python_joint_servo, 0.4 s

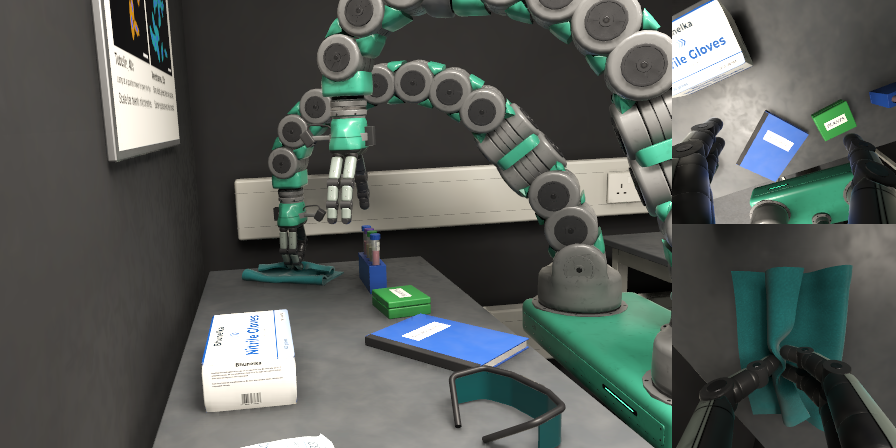R joints 25 13 -5 17 5 24 -86, 633 -436 36, -2 -4 -100, 42 91 -4, 0, tips 0 -14 145, 12 4 146, -12 3 147. L joints -25 7 0 16 1 31 93, 533 -16 219, 0 0 -100, -37 -93 0, 126, tips 0 75 145, 12 -74 147, -12 -74 147. Camera 626 1010 365, -6 -98 -16, -100 7 -5
right.servo_j([0.441, 0.225, -0.081, 0.298, 0.090, 0.425, -1.505])
right.gripper.move(0.000)
right.move_thumb(0.000, -0.014, 0.145)
right.move_index(0.012, 0.004, 0.146)
right.move_middle(-0.012, 0.003, 0.147)
left.servo_j([-0.432, 0.123, -0.007, 0.281, 0.015, 0.549, 1.630])
left.gripper.move(0.126)
left.move_thumb(0.000, 0.075, 0.145)
left.move_index(0.012, -0.074, 0.147)
left.move_middle(-0.012, -0.074, 0.147)

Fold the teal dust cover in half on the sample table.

right.servo_j([0.447, 0.224, -0.079, 0.302, 0.084, 0.419, -1.513])
right.move_thumb(0.000, -0.001, 0.139)
right.move_index(0.012, -0.005, 0.142)
right.move_middle(-0.012, -0.008, 0.141)
